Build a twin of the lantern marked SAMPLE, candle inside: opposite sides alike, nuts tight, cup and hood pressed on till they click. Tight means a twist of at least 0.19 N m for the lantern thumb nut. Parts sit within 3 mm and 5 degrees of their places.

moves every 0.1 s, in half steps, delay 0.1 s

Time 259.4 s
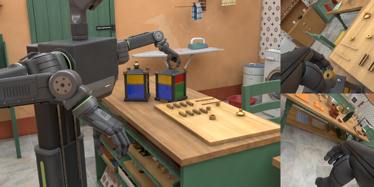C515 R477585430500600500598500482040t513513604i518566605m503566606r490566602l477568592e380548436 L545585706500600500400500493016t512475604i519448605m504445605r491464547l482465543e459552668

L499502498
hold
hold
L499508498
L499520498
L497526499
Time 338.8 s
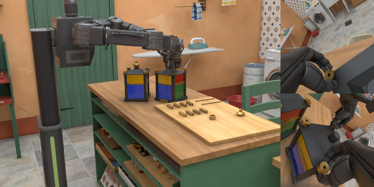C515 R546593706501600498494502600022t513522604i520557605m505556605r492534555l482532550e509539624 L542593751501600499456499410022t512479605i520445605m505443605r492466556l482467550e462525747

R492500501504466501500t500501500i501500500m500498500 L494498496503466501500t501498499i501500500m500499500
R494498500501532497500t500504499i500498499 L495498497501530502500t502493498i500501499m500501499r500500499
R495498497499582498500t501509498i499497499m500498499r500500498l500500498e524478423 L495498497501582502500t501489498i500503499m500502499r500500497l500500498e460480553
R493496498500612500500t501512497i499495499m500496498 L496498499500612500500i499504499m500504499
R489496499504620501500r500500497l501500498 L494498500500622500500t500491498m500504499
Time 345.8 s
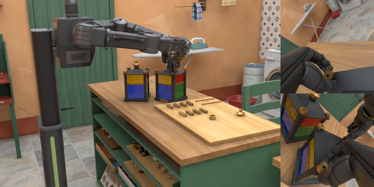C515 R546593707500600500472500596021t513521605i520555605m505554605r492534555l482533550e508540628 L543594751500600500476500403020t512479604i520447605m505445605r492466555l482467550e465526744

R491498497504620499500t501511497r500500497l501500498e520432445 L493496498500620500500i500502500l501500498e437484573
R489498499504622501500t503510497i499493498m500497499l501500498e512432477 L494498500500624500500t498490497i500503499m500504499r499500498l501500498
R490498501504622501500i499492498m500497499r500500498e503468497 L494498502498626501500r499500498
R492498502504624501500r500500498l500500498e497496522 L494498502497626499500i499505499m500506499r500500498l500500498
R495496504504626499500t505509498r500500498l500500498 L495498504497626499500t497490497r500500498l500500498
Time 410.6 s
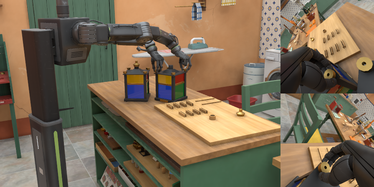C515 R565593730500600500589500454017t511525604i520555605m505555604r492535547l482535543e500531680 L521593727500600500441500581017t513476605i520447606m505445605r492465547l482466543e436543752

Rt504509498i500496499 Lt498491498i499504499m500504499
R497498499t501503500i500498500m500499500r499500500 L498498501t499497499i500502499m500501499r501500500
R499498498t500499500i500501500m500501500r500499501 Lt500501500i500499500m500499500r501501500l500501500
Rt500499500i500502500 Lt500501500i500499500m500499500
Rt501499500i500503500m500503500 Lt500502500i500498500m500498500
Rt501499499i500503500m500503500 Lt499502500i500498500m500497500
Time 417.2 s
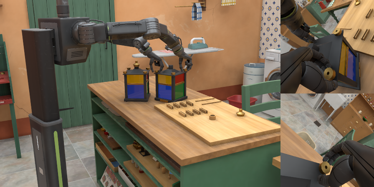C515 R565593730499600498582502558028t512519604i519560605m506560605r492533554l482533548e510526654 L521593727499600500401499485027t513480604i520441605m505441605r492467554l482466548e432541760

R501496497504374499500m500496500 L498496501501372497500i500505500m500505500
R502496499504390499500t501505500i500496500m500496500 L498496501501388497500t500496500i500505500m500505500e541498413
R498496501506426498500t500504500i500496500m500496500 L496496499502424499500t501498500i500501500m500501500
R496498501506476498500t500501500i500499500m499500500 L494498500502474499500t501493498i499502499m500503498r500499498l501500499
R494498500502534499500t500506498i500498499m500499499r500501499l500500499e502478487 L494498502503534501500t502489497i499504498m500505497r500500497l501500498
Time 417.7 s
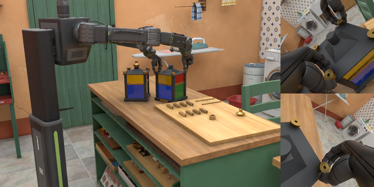C515 R566593730500600499531501595019t513523605i520556605m506554605r492533555l482533550e510535654 L522593727501600500430500428020t512478605i520446606m506445606r492467556l482467550e437541749

R494498500500580500500t500511497i500496499m500497499r500500498l501500498 L494498502500580500500t502489497
R494498500500608500500t501513496m500496498r500500497 L494496502500610500500i500505499m499507498r500500498l501500498
R494498502502620499500i499494499m500496499l501500498e498458520 L494496502498622501500t499489497r500500498l500500498
R494496502501626497500t504511497m500495499r500500498l500500498 L494498502500628500500r500500498
R497496503501632496500i499494498r500500498l500500498 L494498502497632499500r500500498l500500498
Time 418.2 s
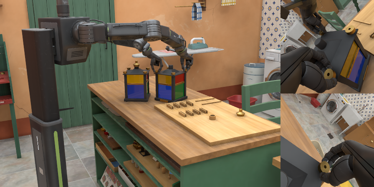C515 R565593729498600499578502562016t510526604i520555605m505554604r492534552l483533548e511527652 L521593727499600500402499479017t514475604i520446605m505446605r492467552l483467546e433540758

R497496503501636496500r499500498l500500498e475502598 L494498502497634499500
R499498503499638496500r499500498 L497496503497636497500t498491497i499505498r500500498l500499498
R499496503499638496500t505512497i499496499m499497499r500500498l500500498e440534645 L499498504497638497500
R496496501499612496500 L498498501495612497500
R494496502499572496500t506514496i499498500m500499499r500501498l500501498 L497498499494572496500t497492498r500499498l500499499
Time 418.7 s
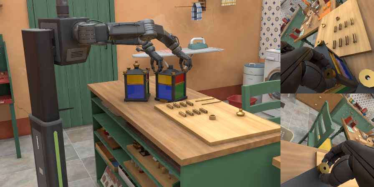C515 R566593729499600500597501474017t510523604i520553604m505551604r492533549l482533545e506528670 L521593727498600502425497566017t514475604i520446605m505445605r492467549l482466544e432544758

Rt507514496 L497498499495534497500
Rm500498499
Rr500501499l500501499
Ri500496499 Lt496490497i499504499r499499499
Rt507513497r500501499
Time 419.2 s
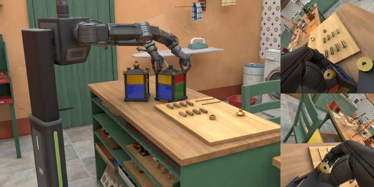C515 R565593730500600500589500454017t510524604i519554605m505553604r492535547l482535543e500531680 L521593727500600500441500581017t513476604i520447605m505446605r492466548l482465543e436544751

Rt505509498i500497499m500498499 Lt497493498i499503499m500504498r500499500
Rt501503500i500499500m500499500 Lt500498500i500501500m500501500r501500500e505492496
Rt500499500i500501500m500501500r500499501 Lt501501500i500499500m500499500r501501500
R498500501t500499500i500502500m500502500 Lt500501500i500498500m500499500r500501500
Rt501499500i500503500m500503500 L496500501t500502500i500498500m500498500
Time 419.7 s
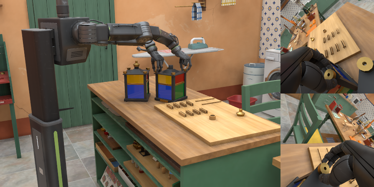C515 R566593730500600500589500453020t509521605i519555605m505554605r492534548l482535543e500531680 L521593727500600500441500581020t514478604i520445605m505445606r492466547l482465543e436543751

Rt501499500i500503500m500503500 Lt499502500i500498500m500497500
Rt501497499i499503500m500504500 L496498499t500503500i500497500m500497500
Lt500502500
Ri500501500 Lm500498500r500500502l500500501
Rt501499500i501501500m500501500r500500502l500499503 Lt499501500i500499500r500501505l501502502
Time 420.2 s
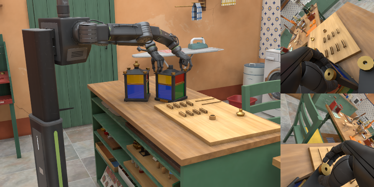C515 R566593730500600500589500453028t510518604i519559605m505558605r492534548l482535543e500531680 L521593727500600500441500581026t514480604i520442605m505441606r492466548l482465543e436543751

R495496497500490500500t502500500m500501500r500501504 L494498500500490500500i500499500r500501504l500502504
R495496497500454500500r500500504l500498505 L496498501502452499500i500499500l500501503e479494547
R495496497500412500500i500501500m500501500l500500503 L494498502502412499500r500500502
R493498498501382502500t501500501r500500502l500500502 L493498498500384500500i500499500l500500501
R491496497501370502500l501500501e540474388 L490500495497374499500r500500502l500500501e478474543
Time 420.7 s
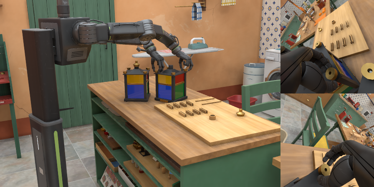C515 R566593730500600499599500489029t512518604i520560605m505560605r492534552l482534548e506527668 L522593728499600502415498553028t513481604i520441605m505440606r492467553l482467547e432540760

R491496497501368502500r500500502l500500501e530488402 L494498494497370497500r499499503l500500503e493492511
R492496496503368501500l500500501e520506420 L496498495496370495500e510520480
R496496499502370499500t500503500i500499500m501499501r500499502l500500502 L499494498498370494500t500498500i500501500m501503499
R499496498504374499500t500506500i500496500m501496501 L500496500501372496500t500495500i500504500m501506499
R502496499504376499500t500506500m500496500 L499496503501372497500m500505500
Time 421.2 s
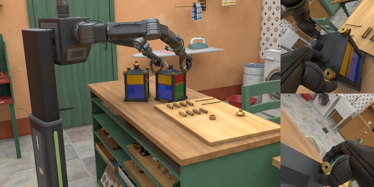C515 R565593730499600498570502571026t512520605i520559605m506559606r492534555l482533550e511528652 L521593727499600499405499468024t513479604i520441605m505443605r491466556l482467550e433541758

R501496497506390498500t500505500i500496500m500494500 L498498501501388497500t500496500i500504500m500504500e540500414
R498498501506424498500t500500499i500496500 L496498499502424499500t500501500i500504500m500503500
R496498501506474498500t500501500i501500500m500499500 L496498499502474499500i500504500m500501500
R494498502502536499500t500506498i500498499m500499499l500500499 L494498502501534502500t501495499i499500500m500502499r500500499
R492498501500582500500t501512497i499496499m500498498r500500498l500500498e506450487 L492498502500580500500t501490498i499501500m500504499r500500498l501500498
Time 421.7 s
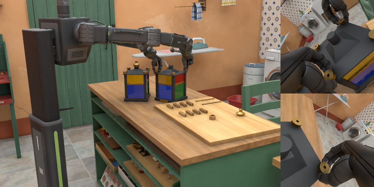C515 R566593730500600500531500595020t512523605i520556605m505554605r492533555l482533550e510535654 L522593727501600500429500429020t512479605i520447605m505445605r491466556l482467550e438541748

R492498501500608500500t501513497i499495499m500496498l501500498e503440501 L494498500500608500500t501487497i499502499m500506498
R492498501502620499500r500500497l501500498e498456521 L494498502500620500500r500500498
R494496502501626497500t504511497i499494498m499495498l501500498e491472545 L496498501498626501500t499489497i500505498m499508497r500500498l501500498
R497496503501632497500r500500498 L496498501497632499500r500500498
R499494503501636496500t504508498i499495499m500496499r500500498l500500499 L497496503497636499500t499492498i500504499m500506498l500500499
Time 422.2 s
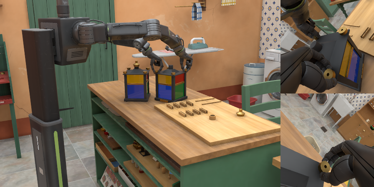C515 R565593729498600499592502539016t510526604i520555605m505553604r492533552l483533547e510526656 L521593727498600500400498506017t514476604i520447604m505446605r491466553l483467547e431541761

R499496503501638496500t501504499i500499500m501499500r499500500 L497496503497638497500t499497499i499501500m501502499r500500501
R499494503499638496500t500501500i500502501m501502501r500500501l500500501 L499498504497638497500t500501500i499499500m501500500l500500501
R496496501497612497500t500501499i500503500m500503500 L498498501494612496500i499499500m500499500
R492498502497572499500t502501500i500504500m500504500 L497498499494572496500t499502500i500499500m500498500
R494498500497508499500t503501500i500503500m500504500e490502520 L495498497497508497500t500502500i500499500m500497500e504498499
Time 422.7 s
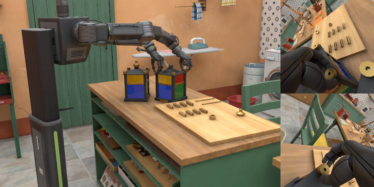C515 R566593730499600500592501462022t507521604i520557605m506555605r492533552l482533547e503530674 L522593727499600501434499575020t514477604i519444605m506445605r491466553l482467548e434544754

R493496498499448498500t503499500i500504500m500504500 L495498497500446500500t500503500i500498500m500497500
R494496494499402498500t503500499i500501500 L493498498500400500500
R492498494500376500500m500501500 L492498494498378501500e470482558
R492498494501366502500t502501499e537484392 L491498492497368497500m500498500e484490530
R493498498501364502500t501501500e524498410 L496496495497368497500
